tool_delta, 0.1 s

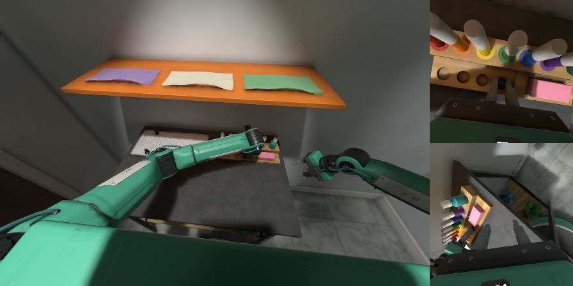R 383 575 344, -31 87 38, 54 50 -68, 50. L 167 632 470, 3 94 34, 99 0 -10, 16. Base. Head 6 49. Camera 669, 0 75 66, 100 0 0

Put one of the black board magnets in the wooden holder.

L498500502500500500497 B500500500
